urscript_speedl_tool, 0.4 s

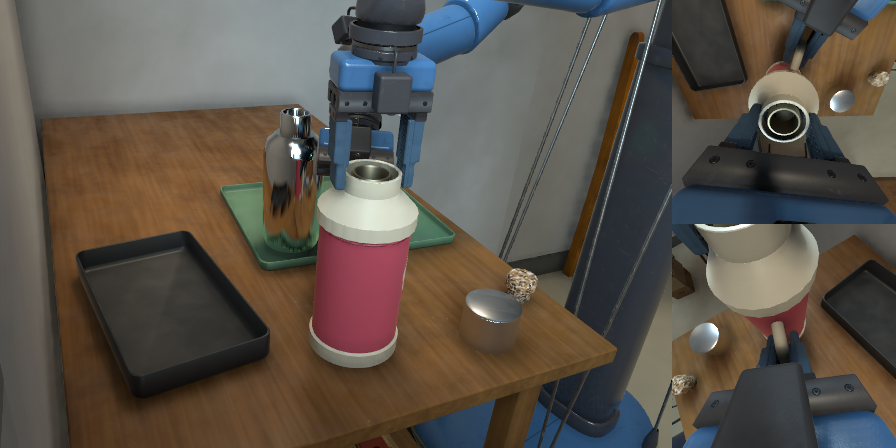R 45 340 662, 1 70 -71, -100 -1 -4, 18. L 55 239 585, 1 100 0, 97 0 22, 62. Base. Camera 461, 3 46 89, 100 -7 0

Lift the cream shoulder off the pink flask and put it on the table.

speedl(in_tool([0.000, 0.000, 0.000, 0.00, 0.00, 0.00]), a=5) # right
rq_move(254) # right
speedl(in_tool([0.000, -0.001, 0.000, -0.01, -0.03, -2.00]), a=5) # left
rq_move(113) # left
set_base([0.000, 0.000, 0.000])
